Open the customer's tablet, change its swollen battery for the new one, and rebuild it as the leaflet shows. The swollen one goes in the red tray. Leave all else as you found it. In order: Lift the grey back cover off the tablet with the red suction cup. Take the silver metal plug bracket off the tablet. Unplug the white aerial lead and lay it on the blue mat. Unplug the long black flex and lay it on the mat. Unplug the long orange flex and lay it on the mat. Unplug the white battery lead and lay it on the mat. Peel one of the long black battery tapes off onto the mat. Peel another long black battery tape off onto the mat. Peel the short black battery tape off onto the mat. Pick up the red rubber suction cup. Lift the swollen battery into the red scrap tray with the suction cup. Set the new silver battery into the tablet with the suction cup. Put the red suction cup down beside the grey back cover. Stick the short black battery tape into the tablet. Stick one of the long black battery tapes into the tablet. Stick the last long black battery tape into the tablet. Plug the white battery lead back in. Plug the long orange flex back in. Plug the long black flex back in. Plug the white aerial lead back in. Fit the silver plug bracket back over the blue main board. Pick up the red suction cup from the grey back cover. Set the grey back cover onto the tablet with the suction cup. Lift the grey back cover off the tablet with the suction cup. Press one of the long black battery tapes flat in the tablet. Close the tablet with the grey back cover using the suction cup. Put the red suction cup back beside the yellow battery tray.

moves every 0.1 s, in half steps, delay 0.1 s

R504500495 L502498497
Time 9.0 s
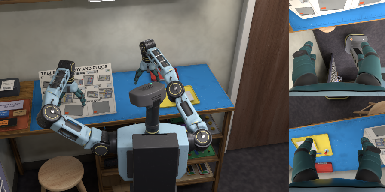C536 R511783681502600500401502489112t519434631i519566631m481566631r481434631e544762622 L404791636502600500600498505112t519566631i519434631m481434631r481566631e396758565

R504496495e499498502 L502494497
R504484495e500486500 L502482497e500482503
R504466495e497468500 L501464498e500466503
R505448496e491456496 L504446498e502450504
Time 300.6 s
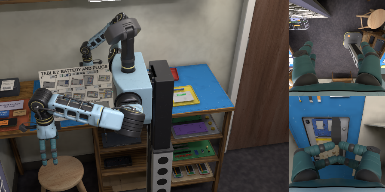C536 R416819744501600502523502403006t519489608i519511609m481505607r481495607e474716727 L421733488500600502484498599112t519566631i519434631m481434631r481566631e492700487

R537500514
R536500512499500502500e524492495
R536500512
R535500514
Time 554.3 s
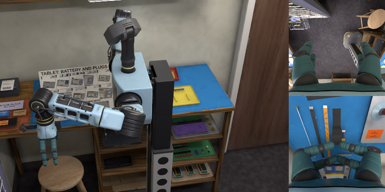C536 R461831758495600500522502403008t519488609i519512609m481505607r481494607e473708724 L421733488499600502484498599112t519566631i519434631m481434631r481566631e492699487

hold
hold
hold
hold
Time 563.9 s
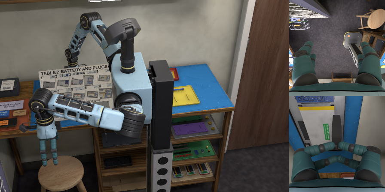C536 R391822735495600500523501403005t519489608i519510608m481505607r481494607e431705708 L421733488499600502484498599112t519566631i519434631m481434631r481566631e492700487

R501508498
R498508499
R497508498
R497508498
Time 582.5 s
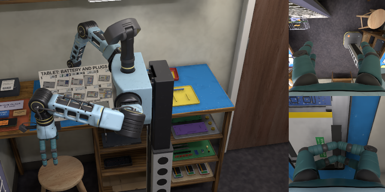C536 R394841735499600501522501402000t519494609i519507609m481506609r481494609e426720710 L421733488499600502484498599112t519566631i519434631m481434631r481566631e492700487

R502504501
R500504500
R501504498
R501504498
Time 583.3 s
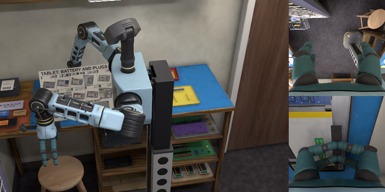C536 R394842735499600501522501402000t519494609i519506609m481506609r481494609e425721710 L421733487499600502484498599112t519566631i519434631m481434631r481566631e492700487

R502498501
hold
hold
hold
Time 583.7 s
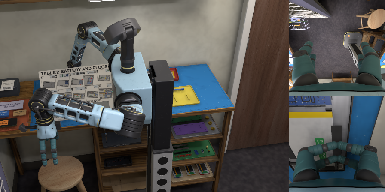C536 R394842735499600501522501402000t519494609i519506609m481506609r481494609e425721711 L421733488499600502484498599112t519566631i519434631m481434631r481566631e492700487

hold
R503500500
R503502500
R503504500
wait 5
R502504501
hold
hold
R502498501
hold
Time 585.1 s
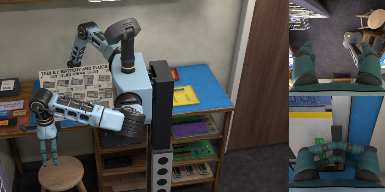C536 R394842735499600501522501402000t519494609i519506609m481506609r481494609e425721711 L421733487499600502484498599112t519566631i519434631m481434631r481566631e492700487

R502496501500500500500
R503494500
hold
R503494500
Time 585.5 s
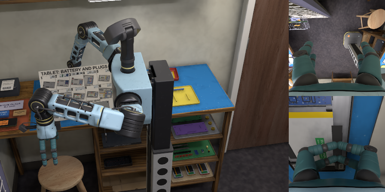C536 R394842735499600501522501402000t519494609i519507609m481506609r481494609e425720710 L421733488500600502484498599112t519566631i519434631m481434631r481566631e492700487

hold
hold
hold
R510498500
R517498501
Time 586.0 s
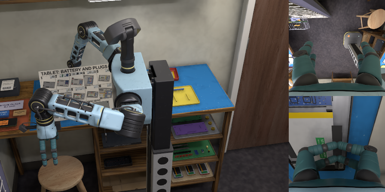C536 R395841735499600501522501402000t519494609i519507609m481506609r481494609e426720710 L421733488500600502484498599112t519566631i519434631m481434631r481566631e492700487

R524498501
R524498501501500498500
R519498502
hold
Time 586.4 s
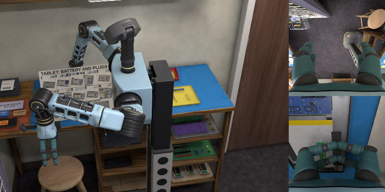C536 R398841736499600501522501402000t519494609i519507609m481506609r481494609e427719711 L421733488499600502484498599112t519566631i519434631m481434631r481566631e492700487

hold
hold
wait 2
R503502500
hold
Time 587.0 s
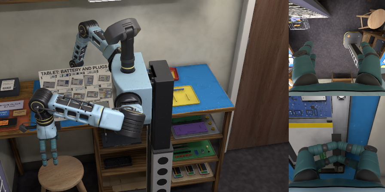C536 R398841736500600501522502402000t519494609i519507609m481506609r481494609e427719711 L421733488499600502484498599112t519566631i519434631m481434631r481566631e492700487

R503504500
R500504500
R500504500
R503504500
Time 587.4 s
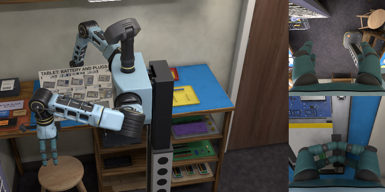C536 R398842736500600502522502402000t519494609i519506609m481506609r481494609e426720711 L421733487499600502484498599112t519566631i519434631m481434631r481566631e492700487

R503504500
R503498500
hold
hold
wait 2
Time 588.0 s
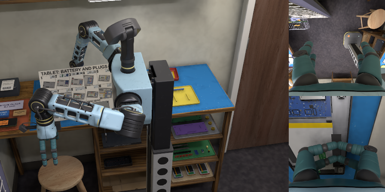C536 R398842736500600501522502402000t519494609i519507609m481506609r481494609e426720711 L421733488499600502484498599112t519566631i519434631m481434631r481566631e492700487

hold
R503500500
R503502500
hold
R503504500
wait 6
R508488506500502500500
R514476511499506502500t500498499i500501499m500502499r500499499
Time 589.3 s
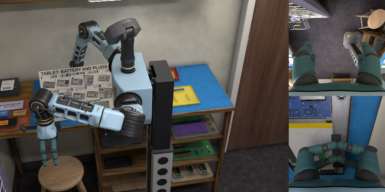C536 R398842736500600502522502402000t519494609i519506609m481506609r481494609e427720711 L421733487499600502484498599112t519566631i519434631m481434631r481566631e492700487

R530468520499514502500t500493500i500506500m500507500r500493500
R545468527500522503500t500491500i500508500m500509500r500491500
R558476532502530501500r500493501
R568484537502534501500
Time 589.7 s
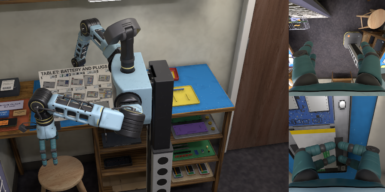C536 R405837740498600502511502401011t519486609i519513609m481514609r481486609e431715713 L421733488499600502484498599112t519566631i519434631m481434631r481566631e492700487

R572490540500534500500i500502500
R574492542499534502500
R575494543499534502500
R577494541500534503500
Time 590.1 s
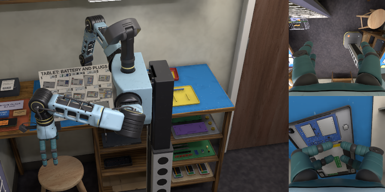C536 R416836746498600502494502400014t519485609i519515609m481515609r481485609e439712717 L421733488500600502484498599112t519566631i519434631m481434631r481566631e492700487

R577494541502534501500
R575492543502534501500
R575494543502534501500
R575494543502534501500
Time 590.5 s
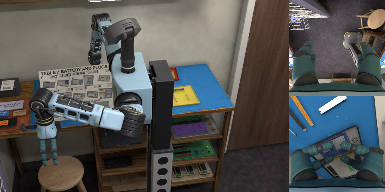C536 R428835753497600502475502403014t519485609i519515609m481515609r481485609e446711720 L421733488499600502484498599112t519566631i519434631m481434631r481566631e492699487

R575496543500534500500
R575496543500536500500
R575500540500538500500
R575502537502540501500
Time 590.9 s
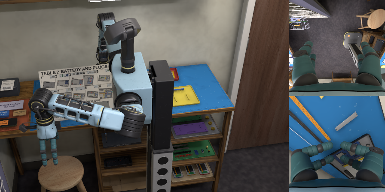C536 R441834759497600503456501410014t519485609i519515609m481515609r481485609e452712723 L421733488500600502484498599112t519566631i519434631m481434631r481566631e492699487

R576504536502542501500
R578506537502542501500
R578506537502542501500
R578504537503542500500
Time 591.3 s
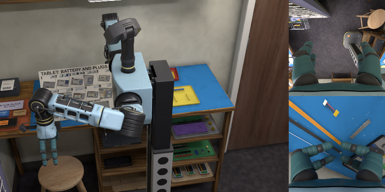C536 R456835766497600504434501425014t519485609i519515609m481515609r481485609e458714725 L421733488500600502484498599112t519566631i519434631m481434631r481566631e492699487

R578504537501544498500
R578504537501544498500
R578504537500542500500
R576506536502542501500
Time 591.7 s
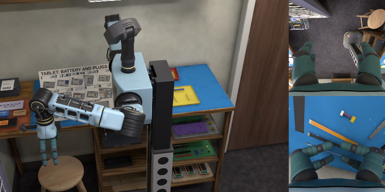C536 R467836771499600505419502441014t519485609i519515609m481515609r481485609e461718727 L421733488499600502484498599112t519566631i519434631m481434631r481566631e492699487

R576506536502542501500
R573508536503542500500
R567514531503534500500
R559520525501524498500
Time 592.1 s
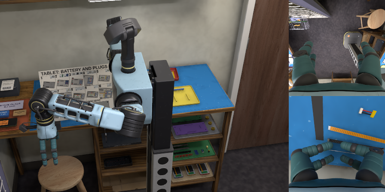C536 R480837776499600505407501462014t519485609i519515609m481515609r481485609e463723728 L421733488499600502484498599112t519566631i519434631m481434631r481566631e492699487

R548524519501514498500
R536526515
R524518508
hold
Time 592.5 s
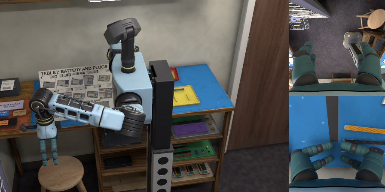C536 R488842779500600505405502470014t519485609i519515609m481515609r481485609e463731729 L421733488499600502484498599112t519566631i519434631m481434631r481566631e492699487

hold
R503500500
hold
hold
hold
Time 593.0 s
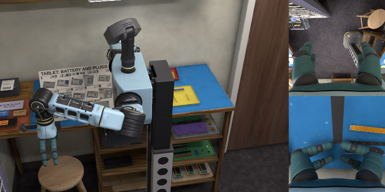C536 R488842779500600506405502470014t519485609i519515609m481515609r481485609e463731729 L421733488499600502484498599112t519566631i519434631m481434631r481566631e492699487

hold
R501502498
hold
R500504497
R498504499
R498504499
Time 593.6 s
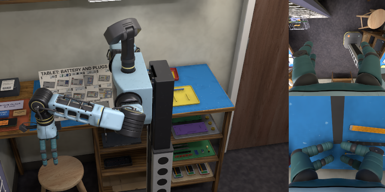C536 R488843779500600506405502470014t519485609i519515609m481515609r481485609e463732729 L421733488499600502484498599112t519566631i519434631m481434631r481566631e492699487

R500504500
R501504498
R501504498
R500504500
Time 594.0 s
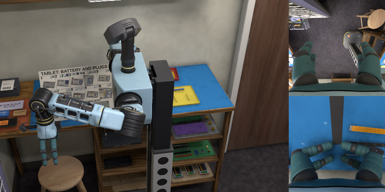C536 R488843779500600506405502470014t519485609i519515609m481515609r481485609e463733729 L421733488499600502484498599112t519566631i519434631m481434631r481566631e492699487

R500504500
R501498498
Ri500501501
Rt500500501
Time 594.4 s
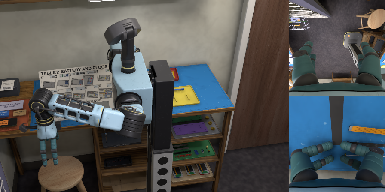C536 R488843779500600506405502470014t519485609i519515609m481515609r481485609e463733729 L421733488499600502484498599112t519566631i519434631m481434631r481566631e492699487

hold
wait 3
R502502501
hold
Rt500499500
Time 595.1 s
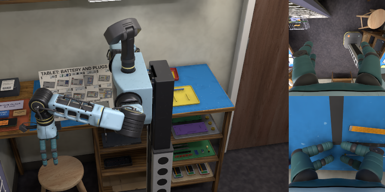C536 R488843779500600506405502470014t519485609i519515609m481515609r481485609e463733729 L421733488499600502484498599112t519566631i519434631m481434631r481566631e492699487

R500504500
R500502500t500499500
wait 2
Rt500504500i500495500m500495500r500505500
hold
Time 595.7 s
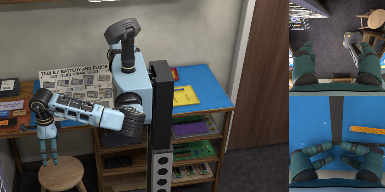C536 R488844779500600506405502470013t519485609i519514609m481514609r481486609e463733729 L421733488499600502484498599112t519566631i519434631m481434631r481566631e492699487

Rt500505500r500505500
R503502500t500500501i500501500m500495500r500505500
Rr500505500
Rt500499500m500495501r500505500
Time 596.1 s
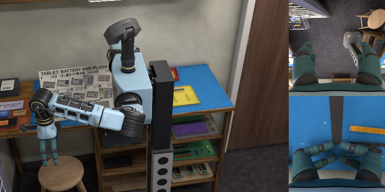C536 R488843779500600506405502470010t519488609i519514609m481508609r481493609e463733729 L421733488499600502484498599112t519566631i519434631m481434631r481566631e492699487

Rt500501500m500498500r500502500
Rt500502499i500497499m500499498r500501498
Rt500503498i500495497m500497496r500504496
Rt500504498i500494497m500496496r500505496
hold
hold
Rt500505497i500492496m500495497r500505496
Ri500491494m500494495r500506495
Rt500506496i500490494
hold
Rm500494496
hold
hold
hold
R500504500
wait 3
R500500500
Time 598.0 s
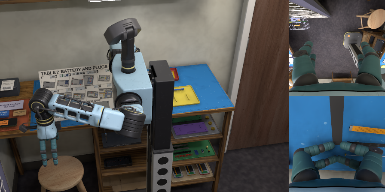C536 R488844779500600506405502470009t519488609i519514609m481506607r481495607e463733729 L421733487499600502484498599112t519566631i519434631m481434631r481566631e492699487

hold
hold
R501498498502502501500
R501496498
R501494498
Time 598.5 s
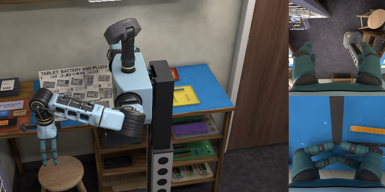C536 R488843779500600506404502471009t519488609i519514609m481506607r481495607e463732729 L421733488499600502484498599112t519566631i519434631m481434631r481566631e492699487

R501492498
R501492496
R501490496
R502490494
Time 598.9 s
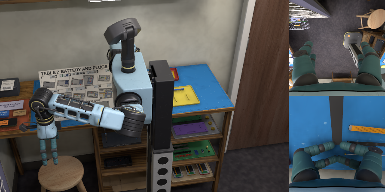C536 R488843779500600506404502471009t519488609i519513609m481506607r481495607e463731729 L421733488499600502484498599112t519566631i519434631m481434631r481566631e492699487

R502490494
R502490494
R503492492
R503492492
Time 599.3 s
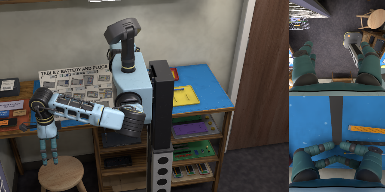C536 R488841779500600506404502471009t519488609i519513609m481506607r481495607e463730729 L421733488499600502484498599112t519566631i519434631m481434631r481566631e492699487

R503492492
hold
R502494494
R502494494
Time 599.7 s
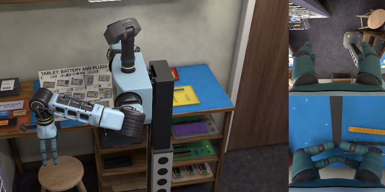C536 R488840778500600506404502471009t519488609i519513609m481506607r481495607e464728729 L421733488499600502484498599112t519566631i519434631m481434631r481566631e492699487

R502494494
hold
R502496497
hold
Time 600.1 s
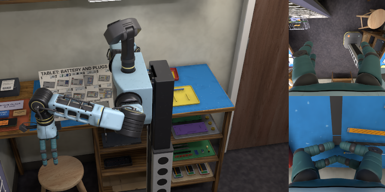C536 R488840777500600506404502471009t519488609i519513609m481506607r481495607e464727729 L421733488499600502484498599112t519566631i519434631m481434631r481566631e492699487

R501496498
hold
hold
hold
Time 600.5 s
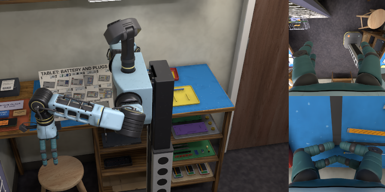C536 R488839777500600506404502471009t519488609i519513609m481506607r481495607e464727729 L421733488499600502484498599112t519566631i519434631m481434631r481566631e492699487

hold
hold
R502496497
R502492494
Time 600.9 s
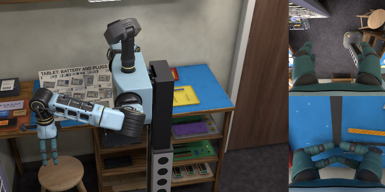C536 R488839777500600506404502471009t519488609i519513609m481506607r481495607e464727729 L421733488499600502484498599112t519566631i519434631m481434631r481566631e492699487

R503488492
R502486491
R503486490
R503484490
